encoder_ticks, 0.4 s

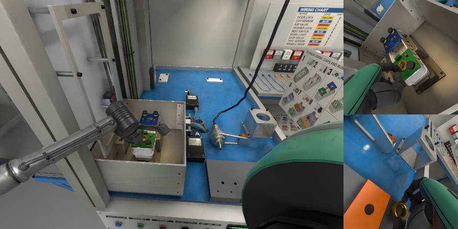R joints -31 18 58 99 27 -56 -6, 148 -687 855, -16 -16 -97, 72 -69 -1, 18, tips 17 23 107, 17 69 108, 6 45 63, -10 43 56, -22 42 51. L joints 76 -1 -86 79 46 -74 42, 464 -167 1002, 3 20 -98, -78 61 11, 0, tips 33 -78 95, 29 -110 121, 5 -40 64, -10 -37 59, -22 -38 54. Torso joints 364. Base. Head -36 36. Camera 83 -51 1437, 65 -47 -60, -58 -81 2
1700,2258,2703,3174,2354,1408,1976,18,17,23,107,17,69,108,6,45,63,-10,43,56,-22,42,51,2910,2036,1065,2949,2570,1209,2522,0,33,-78,95,29,-110,121,5,-40,64,-10,-37,59,-22,-38,54,364,0,0,2048,1643,2452

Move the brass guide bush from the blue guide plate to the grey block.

1708,2254,2691,3148,2346,1434,1972,3,17,32,103,19,57,103,6,45,63,-10,43,56,-21,41,51,2910,2036,1064,2948,2570,1209,2522,0,33,-78,95,29,-109,121,5,-40,64,-9,-38,60,-22,-38,54,364,0,0,2048,1643,2452
